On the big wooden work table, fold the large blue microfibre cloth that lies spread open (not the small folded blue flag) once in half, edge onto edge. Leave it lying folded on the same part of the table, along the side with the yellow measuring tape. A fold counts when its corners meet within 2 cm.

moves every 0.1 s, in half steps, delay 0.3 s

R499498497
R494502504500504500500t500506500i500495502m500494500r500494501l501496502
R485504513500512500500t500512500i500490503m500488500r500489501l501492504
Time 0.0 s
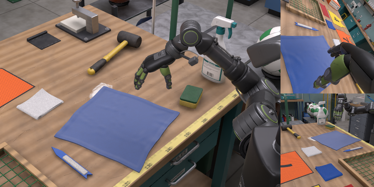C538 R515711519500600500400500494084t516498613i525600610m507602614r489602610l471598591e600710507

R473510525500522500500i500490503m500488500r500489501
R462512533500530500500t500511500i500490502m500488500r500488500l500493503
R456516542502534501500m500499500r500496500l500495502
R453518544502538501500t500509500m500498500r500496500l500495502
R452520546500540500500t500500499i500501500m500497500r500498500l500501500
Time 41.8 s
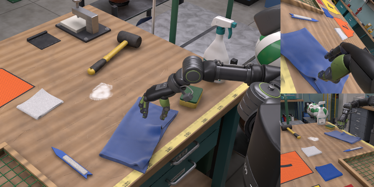C538 R518734513496600495401497511042t516520614i524577614m506580614r489580611l472581598e620690497

R527518546504462506500
R528524544503460508500
R527526541503460508500e473526510
R523528535501464507500
R517528525502470505500
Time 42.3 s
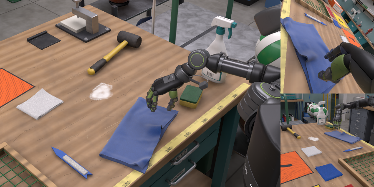C538 R524738525492600495402491481042t516520614i524577614m506580614r489580611l472581598e618694497

R510524516503478504500
R506518507504484502500
R504510502502492501500
hold
R498498499500500500500
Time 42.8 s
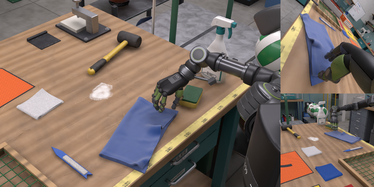C538 R529744532488599493412486455042t516520614i524577614m506580614r489580611l472581598e612697500

R498498499
hold
R499502497502500496500
R499508497503500493500
R499512497504500491500
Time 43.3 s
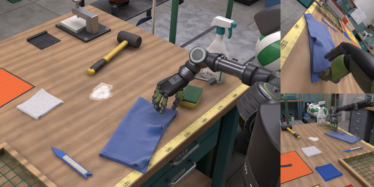C538 R529745533488599493413486453042t516520614i524577614m506580614r489580611l472581598e612697500

R501512498505500494500
R499508497504500495500
R499504497502500496500
Rt500502500i500502500m500498500r500499500l500499500
R497500496
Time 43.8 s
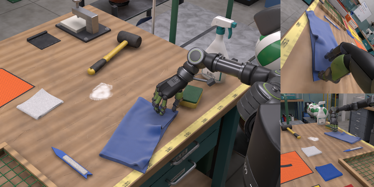C538 R529748533493600496412492453042t516520614i524577614m506580614r489580611l472581598e612696501

Ri500498500m500499500r500495500l500496501
R495498496t501507499i500495500m500499500r500492500l500493501
R495498496t501512498i500492500m500498500
R495498496499500502500t501514497i500492500m500496500r500495500l500495501
R495498496t501511497i500494499m500496499r500496500l500497501
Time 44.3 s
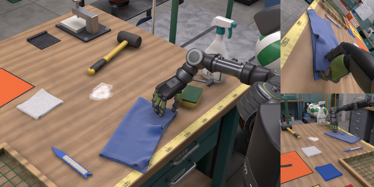C538 R529748532494600496412493453040t516522614i524576614m506579614r489578611l472579598e611696501

R495498496t501508498i500494499m500495499r500496500l500496501
R495500496499500502500t500506499i500496499m500495499r500495500l500495500
R495500497t500502500r500496500l500496500
Rt499500501m500497500r500495500l500496500
Rt499498502r500496500l500498500
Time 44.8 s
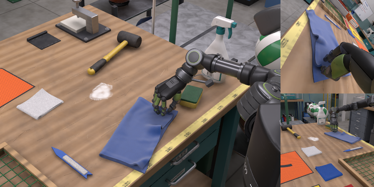C538 R528748532493600496412492453015t518537610i524563613m506574614r489569611l472571599e611696501

R499498497t499497502i501504501m500498501r500496500l500499500
Rt500501500i501502500m500497500r500497500l500499500
Rt500501500m500497500r500497500l500499500
R499498497t500503500
Rt501506499i500498500m500497500
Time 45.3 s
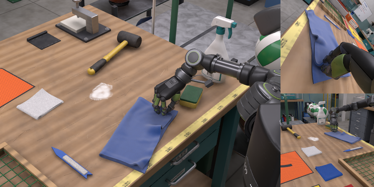C538 R527748532492600495412491453013t517536612i524561612m506570614r489563611l473563599e611696501

R499496497t501508498i499497500
Rt501507497
Rt500506498i499496499m500497500r500498500l500498500
Rt500505498i500496499m500497499
Rr500498500l500498500
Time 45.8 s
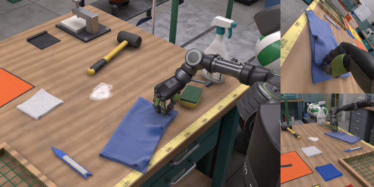C538 R527748532492600495412491453004t517542611i524560612m506566614r489561611l472563599e611696501

Ri500496499m500498499r500498500l500498500
Rt501504499m500498500r500498500l500498500
hold
Ri500497499
Rt501505499r500499500l500499500
R496500498i500497499m500498500r500499500l500499500
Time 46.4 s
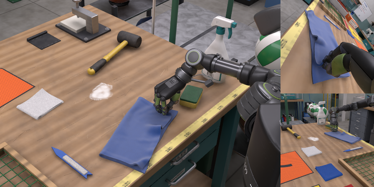C538 R527748532492600495412491453000t517545610i524557611m506562613r489558611l472559599e611696501

Rt501505499i500496499m500497500r500497500l500498500
Rt501506498m500496499l500497500
Ri499495498r500497500
Rt501507498i499494498m500496499r500497500l500497500
hold
hold
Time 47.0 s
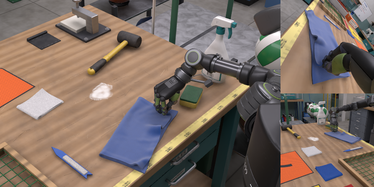C538 R527748532492600495412491453000t517547611i525556611m506561614r489555611l472557599e611696502

R498492499t501508498m500495499
R498484499504500497500
R499472502504498495500r500499500
R500466504506496492500t501509497i499494498m500495498l499500500
R503464508504492491500r500499500e488488512
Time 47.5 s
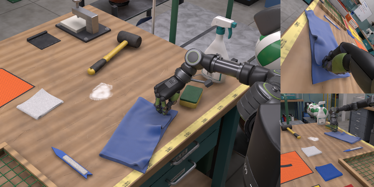C538 R527747532492600496412491453000t517547612i525555611m507561615r489553612l472553598e611695502

R505466509504490491500r500499500
R507476510503490495500t501510497i498493498m499494498l500501500
R507488508502490496500
R508504506501492498500
R510518502500494500500
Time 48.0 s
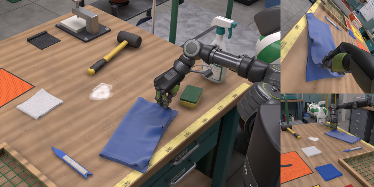C538 R528739534499600500415499448000t517547612i526555611m507560615r489551611l472551598e609692504

R508528497t502513495i498491497m500491498
R507532494
R503528495
R500524496
R499516497
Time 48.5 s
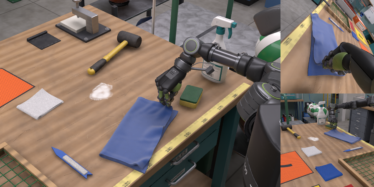C538 R530743535499600500417499444000t516547612i525554611m506559616r489551611l473550597e608692504

R499506497
hold
hold
hold
R502498501t502513495i499493497l499503501
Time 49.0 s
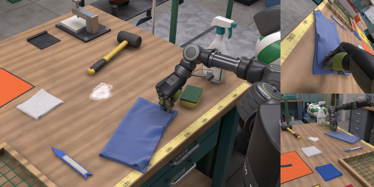C538 R531747535499600500417499444000t516546612i525554610m507558616r489551611l473551597e608693504

R504498502t501508498i500497499m500495498r500502501l499505501
R507498503t500495501i500506502m500503499r500509501l499508502
R507496503501500498500i500504501m500499498r500506501
R505494503505500494500t501493500i500508502m500507499r500510501l500508501
R502490501507500490500t500496501i500502501m500501500r500505499l500504501
R501484498506500492500t500493500i500507501m500506500r500510499l500507500
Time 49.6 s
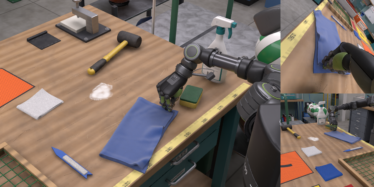C538 R532747536500600500417500444000t516544613i525557611m507558614r489554612l472557599e609693504

R501476498t500488501i499509502m500510501r500513498l500509500
R498468499501500498500t500484501i499515502m500510500r500519500l499517499
R496458500501500498500t500482500i500520501m500513500r500518500l500516499e494496504
R487442499502500496500t500484500i500517501m500516500l500513499e490492507
R482432501504500497500r500509500l501508499e483488512
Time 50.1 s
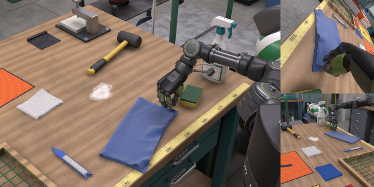C538 R533742536505600503417506444018t516532614i525566613m507568615r489568611l472568599e609690505

R476428500504500497500l500505499
R473430501502500496500l500504499
R471436500502500496500
R473448501502500496500t500500499
R478460501
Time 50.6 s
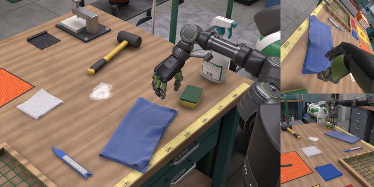C538 R528726537507600505418509444050t516517614i525582614m507583615r489583612l472583597e605687507

R483472499
R490484498
hold
hold
hold
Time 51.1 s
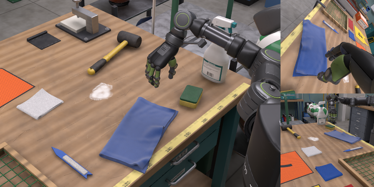C538 R523717537509599506418511444050t516517613i525583613m507583615r489583612l472584597e600684510

R502516490499500502500
R504534482497500505500
R506552472494500508500
R507564470492500512500
R508578468490500513500
R508580468490500513500e525534479
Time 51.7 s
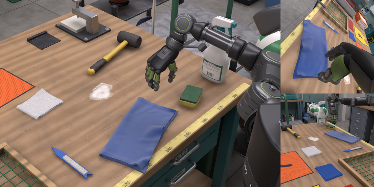C538 R524723535506600504418507444050t516517613i525583613m507583615r489583612l472584597e603686508

R506572474492500512500e517534482
R503560479493500510500
R503544488495500506500
R503532493497500505500
R504520497
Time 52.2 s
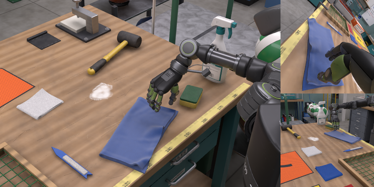C538 R525741528495600497418494444050t516517613i525583613m507583615r489583612l472584597e609693503

R505512503
R507504508
R509502509
R509500509
R509500509
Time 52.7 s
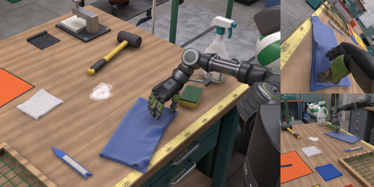C538 R527747528493600495418491444050t516517613i525583613m507583615r489583612l472584597e610695502

R507500508
R506500507
R503502504
R500504500
hold
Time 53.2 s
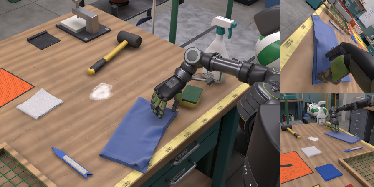C538 R529747531493600495418491444050t516517613i525583613m507583615r489583612l472584597e610695502

hold
Rt500500501
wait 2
R499492497501500498500t500499500
R499482497502500496500
R498468499503500495500
R495454502504500495500
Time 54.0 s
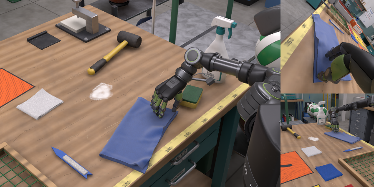C538 R529748531493600495418492444049t516518614i525583613m507583615r489583612l472584597e610695503

R491438505506500492500e490482511
R487426509507500490500e482480516
R483422512508500488500
R480424515508500488500
R480432515507500490500
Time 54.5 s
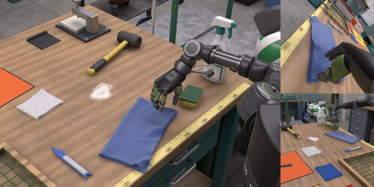C538 R528737532498600499417498444050t516516614i525583613m507583615r489583612l472584597e609691505

R482442516506500492500
R486456511503500493500
R490468507503500495500
R494482504
hold
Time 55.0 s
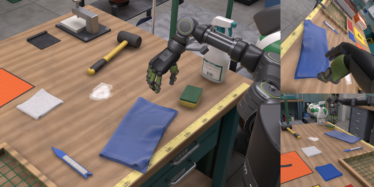C538 R524720537507600505418508444050t516516614i525583613m507583615r489583612l472584597e601684509

hold
hold
hold
hold
hold
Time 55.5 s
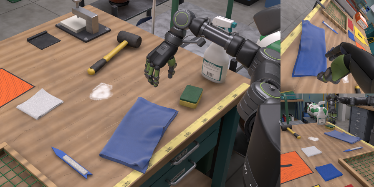C538 R523717538509599505418510444050t516516614i525583613m507583615r489583612l472584597e600683510

hold
hold
hold
hold
R499498497
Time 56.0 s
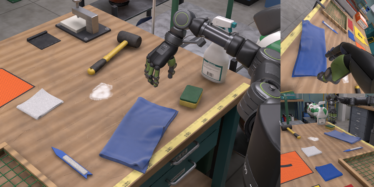C538 R523717538508599505418510444050t516516614i525583613m507583615r489583612l472584597e600683510

done
